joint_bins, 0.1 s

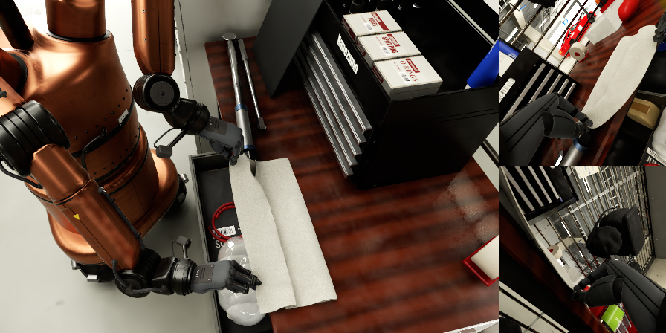R joints 8 89 -20 53 -38 -65 21, 735 -149 726, 76 35 -55, 49 24 84, 0, tips 9 33 105, 14 42 105, 5 36 56, -8 34 50. L joints -15 58 10 97 78 -57 -54, 568 27 792, 13 9 -99, -88 -46 -15, 0, tips 6 -39 103, 15 -40 104, 5 -38 53, -8 -37 47. Torso joints 19. Camera 854 -364 1417, -32 51 -80, 84 54 1

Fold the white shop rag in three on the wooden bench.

130 131 129 124 128 125 127 16 128 126 128 128 131 128 128 128 129 128 128 128 128 128 128 128 128 128 128 0 128 128 128 128 128 128 128 128 128 128 128 128 128
